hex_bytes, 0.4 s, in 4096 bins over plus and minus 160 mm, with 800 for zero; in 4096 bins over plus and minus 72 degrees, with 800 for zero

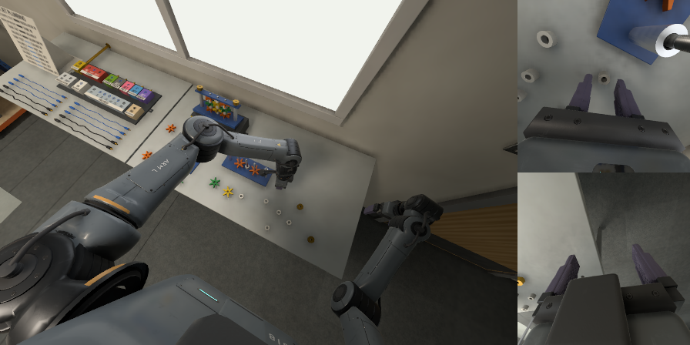R 510 748 90, 0 100 0, 89 0 -46, 94. L 103 805 258, 0 100 0, 21 0 98, 39. Base. Head 28 69. Camera 849, 0 93 36, 100 0 0

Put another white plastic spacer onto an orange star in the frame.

8008008008008008000007FF80583F800800800950800800800800800
